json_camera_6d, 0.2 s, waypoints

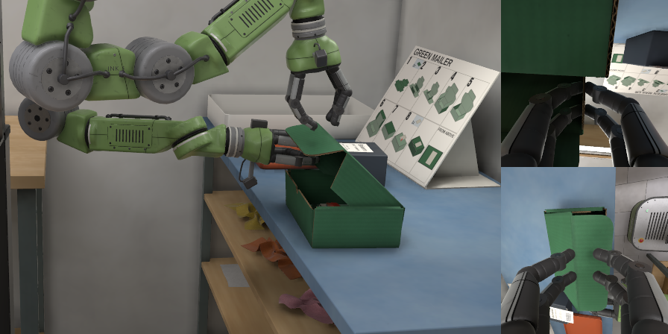R 127 -87 1498, 16 94 29, -98 19 -10, 23, tips 18 -20 147, 18 20 146, -18 20 147, -18 -20 147. L 127 -35 1672, 98 8 20, -18 -24 95, 0, tips 18 5 145, 18 -7 145, -18 -7 145, -18 5 146. Base. Camera 531, 5 -96 -27
{"right": {"position": [0.127, -0.087, 1.498], "rotation": [0.147, 0.272, -0.951, -0.976, 0.194, -0.095], "gripper": 0.023, "thumb": [0.018, -0.020, 0.147], "index": [0.018, 0.020, 0.146], "middle": [-0.018, 0.020, 0.147], "ring": [-0.018, -0.020, 0.147]}, "left": {"position": [0.127, -0.035, 1.672], "rotation": [-0.129, 0.967, 0.219, -0.179, -0.240, 0.954], "gripper": 0.000, "thumb": [0.018, 0.005, 0.145], "index": [0.018, -0.007, 0.145], "middle": [-0.018, -0.007, 0.145], "ring": [-0.018, 0.005, 0.146]}, "base": [0.000, 0.000, 0.000]}

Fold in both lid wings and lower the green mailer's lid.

{"right": {"position": [0.128, -0.087, 1.499], "rotation": [0.145, 0.273, -0.951, -0.977, 0.193, -0.094], "gripper": 0.024, "thumb": [0.018, -0.021, 0.147], "index": [0.018, 0.019, 0.146], "middle": [-0.018, 0.020, 0.146], "ring": [-0.018, -0.020, 0.147]}, "left": {"position": [0.127, -0.035, 1.672], "rotation": [-0.126, 0.968, 0.216, -0.179, -0.236, 0.955], "gripper": 0.000, "thumb": [0.019, -0.023, 0.125], "index": [0.018, 0.033, 0.115], "middle": [-0.018, 0.034, 0.114], "ring": [-0.018, -0.037, 0.113]}, "base": [0.000, 0.000, 0.000]}
